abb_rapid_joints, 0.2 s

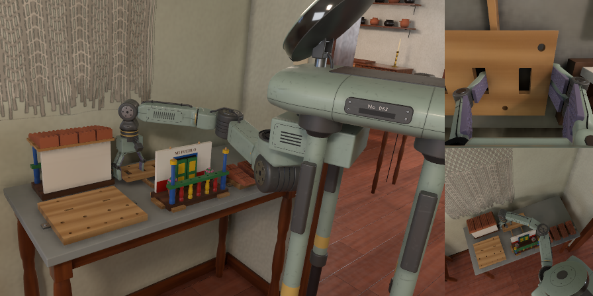R joints 43 96 -89 75 95 -92 52, 834 -62 0, 0 0 -100, 34 94 0, 86. Torso joints 553. Base. Camera -108 941 590, 45 -83 -33, -86 -50 7
MoveAbsJ [43.5,95.7,-89.0,75.1,95.2,-92.4,51.8], vmax, fine, tool0;
g_MoveTo 85.7;
Set_torso [552.6];
Set_base [0.0,0.0,0.0];

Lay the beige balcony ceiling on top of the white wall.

MoveAbsJ [45.3,97.8,-86.4,76.0,96.7,-95.2,51.3], vmax, fine, tool0;
g_MoveTo 76.4;
